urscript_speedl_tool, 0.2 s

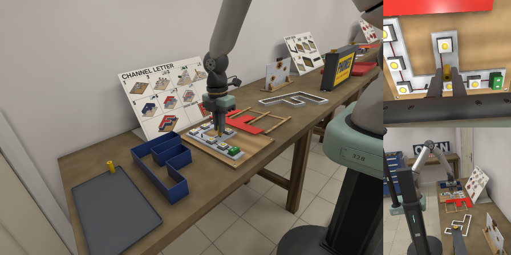R 62 309 597, -1 100 0, 62 0 -79, 14. Camera 1148, -6 44 89, 99 12 0

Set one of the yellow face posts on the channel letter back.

speedl(in_tool([0.001, 0.000, 0.019, 0.00, 0.00, 0.00]), a=5)
rq_move(255)
